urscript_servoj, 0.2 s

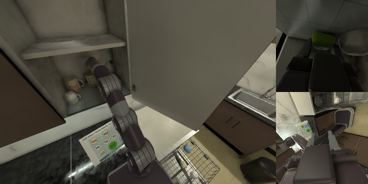R joints 59 36 14 91 -157 -79 109, 288 -403 1266, 1 70 -71, -1 -71 -70, 42. L joints 95 48 -16 63 -143 -90 -98, 148 687 1468, 60 -2 -80, 2 100 -1, 65. Torso joints 991. Base. Head 60 40. Camera -17 75 1877, 38 66 -64, 87 -50 0
servoj([1.0252, 0.6345, 0.2507, 1.5864, -2.7486, -1.3787, 1.9090]) # right
rq_move(141) # right
servoj([1.6642, 0.8342, -0.2714, 1.0999, -2.5002, -1.5737, -1.7062]) # left
rq_move(78) # left
set_torso([0.991])
set_base([0.000, 0.000, 0.0000])
set_head([1.0475, 0.6985])

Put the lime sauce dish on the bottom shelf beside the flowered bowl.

servoj([1.6646, 0.8150, -0.2642, 1.1358, -2.5004, -1.5551, -1.7205]) # left
rq_move(104) # left
set_base([0.000, 0.000, -0.0001])
set_head([1.0459, 0.6983])
